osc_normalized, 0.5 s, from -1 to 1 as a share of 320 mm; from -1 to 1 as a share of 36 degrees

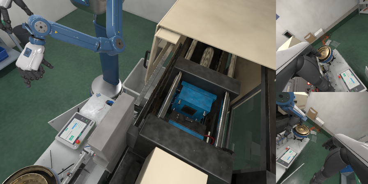R 679 14 1008, 0 0 -100, 100 0 0, 136, tips 21 -15 175, 30 148 177, 6 149 178, -18 150 173, -40 147 146. L 857 259 877, 0 0 -100, -100 0 0, 96, tips 21 15 175, 22 -142 178, 9 -62 106, -14 -57 94, -30 -55 85. Camera 1090 928 1545, -52 -18 -83, -46 88 10

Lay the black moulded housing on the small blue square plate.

[-0.002, 0.001, 0.001, 0.000, 0.000, 0.000, -1.00, 0.000, 0.000, 0.000, 0.000, 0.000, 0.000, 0.000, 0.000, 0.000, 0.000, 0.000, 0.000, 0.000, 0.000, 0.000, 0.042, 0.280, 0.136, 0.092, 0.136, -0.001, -0.04, 0.001, -0.054, 0.001, 0.002, 0.043, 0.000, 0.000, 0.000, 0.000, 0.000, 0.000, 0.000, 0.000, 0.000, 0.000]
